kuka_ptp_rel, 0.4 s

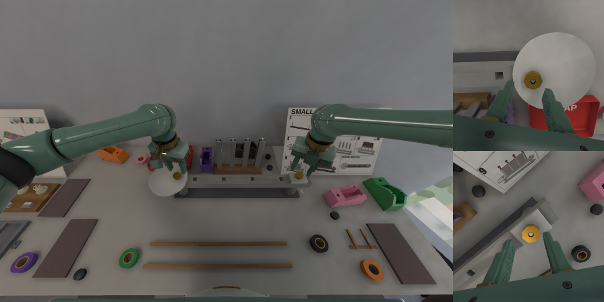R joints 104 51 -112 106 116 -87 105, 461 -263 159, -1 0 -100, -44 -90 1, 42. L joints 80 40 -81 105 113 -111 -95, 464 175 159, 0 0 -100, 25 97 0, 42. Torso joints 337. Base. Head 0 47. Camera 146 0 593, 68 0 -73, 0 -100 0

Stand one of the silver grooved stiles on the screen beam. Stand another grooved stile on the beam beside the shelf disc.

R: PTP_REL {A1 1.36, A2 -5.97, A3 5.67, A4 -4.10, A5 6.59, A6 -7.46, A7 -23.78}
L: PTP_REL {A1 8.69, A2 -7.26, A3 -4.31, A4 -7.61, A5 5.80, A6 0.50, A7 29.43}
